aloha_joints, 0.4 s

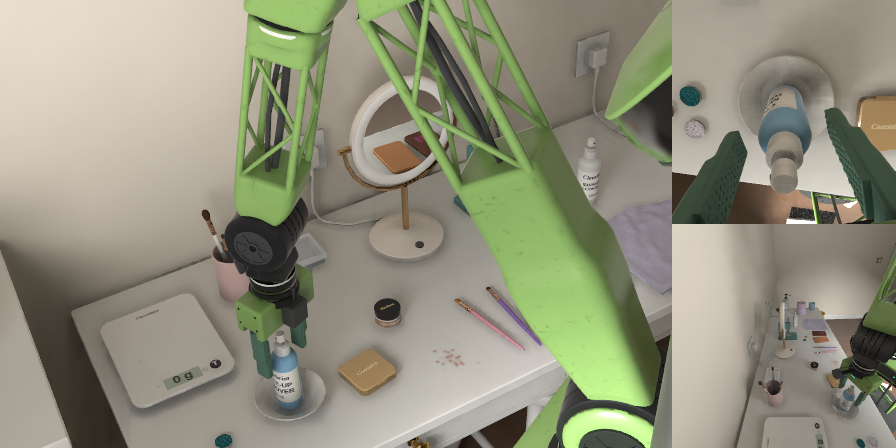R joints -16 23 144 -4 11 19, 518 126 100, 5 0 -100, 0 -100 0, 64. Torso joints 537. Base. Camera -189 760 1019, 54 -60 -59, -78 -62 -9
[-0.275, 0.393, 2.506, -0.066, 0.193, 0.337, 0.61, 0.537, 0.000, 0.000, 0.000]

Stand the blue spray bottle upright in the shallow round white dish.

[-0.275, 0.252, 2.429, -0.031, 0.412, 0.301, 0.61, 0.537, 0.000, 0.000, 0.000]
